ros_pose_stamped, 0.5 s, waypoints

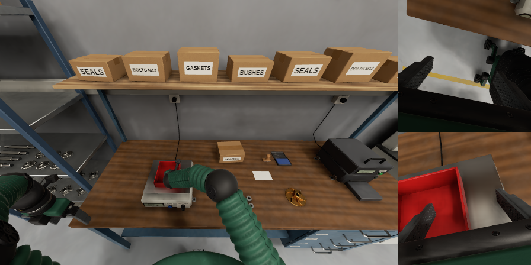R 620 133 134, 67 0 -74, 0 -100 0, 110. L 294 500 296, 0 0 -100, 0 -100 0, 110. Base. Head 0 40. Camera 118 4 892, 76 0 -65, 0 -100 0
right_pose: {position: {x: 0.6204, y: 0.1327, z: 0.1341}, orientation: {x: -0.934, y: 0.003, z: -0.358, w: 0.001}}
right_gripper: {position: 0.1100}
left_pose: {position: {x: 0.2936, y: 0.4995, z: 0.2959}, orientation: {x: 1.000, y: 0.000, z: -0.001, w: 0.001}}
left_gripper: {position: 0.1100}
base: {forward: 0.0000, left: 0.0000, turn_left: 0.000}
head: {pan: -0.002, tilt: 0.700}

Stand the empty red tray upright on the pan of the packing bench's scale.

right_pose: {position: {x: 0.5947, y: 0.1332, z: 0.1762}, orientation: {x: -0.934, y: 0.003, z: -0.358, w: 0.001}}
left_pose: {position: {x: 0.2936, y: 0.4995, z: 0.2959}, orientation: {x: 1.000, y: 0.000, z: -0.001, w: 0.000}}
base: {forward: 0.0002, left: 0.0000, turn_left: 0.000}
head: {pan: -0.003, tilt: 0.700}
